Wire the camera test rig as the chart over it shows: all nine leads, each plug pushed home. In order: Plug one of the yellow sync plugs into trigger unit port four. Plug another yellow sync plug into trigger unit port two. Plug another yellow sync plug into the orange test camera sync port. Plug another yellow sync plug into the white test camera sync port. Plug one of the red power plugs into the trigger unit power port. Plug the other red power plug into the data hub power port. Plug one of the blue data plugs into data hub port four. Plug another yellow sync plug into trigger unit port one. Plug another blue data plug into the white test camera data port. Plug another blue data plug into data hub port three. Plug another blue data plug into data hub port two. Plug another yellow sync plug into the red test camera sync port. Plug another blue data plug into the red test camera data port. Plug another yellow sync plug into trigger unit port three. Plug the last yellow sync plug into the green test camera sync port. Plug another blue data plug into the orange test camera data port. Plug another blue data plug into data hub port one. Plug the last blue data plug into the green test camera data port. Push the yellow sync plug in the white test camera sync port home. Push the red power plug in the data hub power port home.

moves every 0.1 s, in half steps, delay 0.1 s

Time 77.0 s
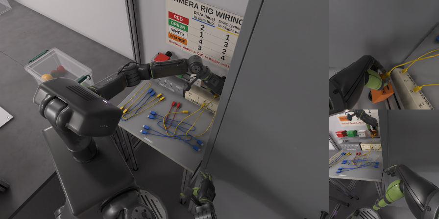C555 R529741327456578544571500570096t515488623i521606624m504606625r487607622l472604602e534678216 L565730435524592530421501561007t517468624i515437625m507455563r490457557l478458551e461693432

Lm499500504r500501503l501501503
L492490496r500503504l501502503
L486482488m500500502r500502504l501501503
L475474478502506499500
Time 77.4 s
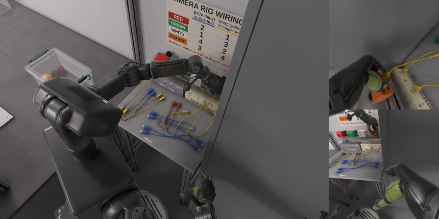C555 R529741327456578544571500570096t515488623i521606624m504606625r487607622l472604602e534678216 L564729434524592530421501561010t515470624i515435625m506456569r490459562l479461556e461693433

L465470471503512498500m500500502l500500502e474490518
L457472467505520497500m500500502r500499501
L450478464507528495500m500500502
L447486466505532494500m500500502r500500501
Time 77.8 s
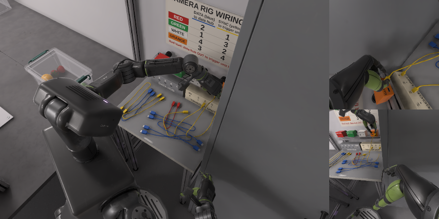C555 R529741327456578544571500570096t515488623i521606624m504606625r487607622l472604602e534678216 L558724428528591530427500568010t515470624i515435625m506457571r490460565l479461559e455692436

L446498475504532492500m500500502
L442526487504532492500m500500502
L437552498504530492500
L436568506504528492500
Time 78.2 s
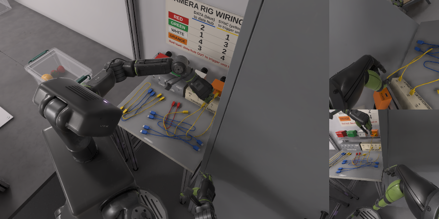C555 R529741327456578544571500570096t515488623i521606624m504606625r487607622l472604602e534678216 L547724422540588526445500583009t515470624i515435625m506457573r490460566l479461559e443695440

L436576510504528492500
L436580510503530493500
L440582512503528493500
L448580517503528490500
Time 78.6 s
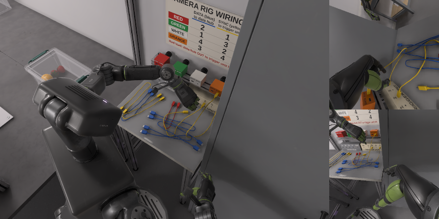C555 R528741327456578544571500570096t515488623i521606624m504606625r487607622l472604602e534678216 L533741424550584519464500593009t515470624i515435625m506457574r490460566l479461559e429701440

L456576521501528492500
L473566531501524492500
L488554538503522493500e516518491
L496538532502516496500e523510494
